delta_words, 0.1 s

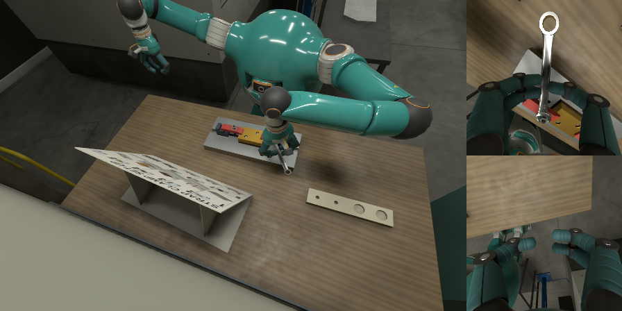R -343 497 733, 0 100 0, -86 0 51, 22, tips 0 -21 129, 12 19 130, -12 19 131. L 97 582 373, 13 99 4, -96 14 -25, 7, tips 0 14 130, 12 -11 130, -12 -11 131. Base. Camera 660, -8 84 54, 100 9 0

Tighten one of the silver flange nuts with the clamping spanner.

R right 0 open 1t500499500i500501500m500500500 L left 7 near 2 cw 5 close 7t500496498i500504498m500505497 B500500500
